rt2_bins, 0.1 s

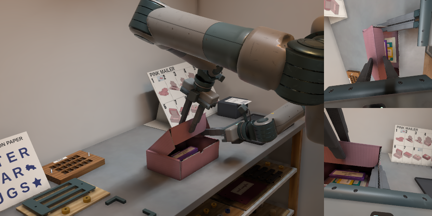R 632 -168 99, 97 4 -24, 3 -100 -2, 2. L 629 -61 156, 39 3 -92, -92 -6 -39, 37. Base. Camera -240 964 646, 66 -69 -30, -73 -69 -4

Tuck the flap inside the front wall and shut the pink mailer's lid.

0 127 128 128 127 128 128 254 129 127 128 129 118 128 197 128 128 128
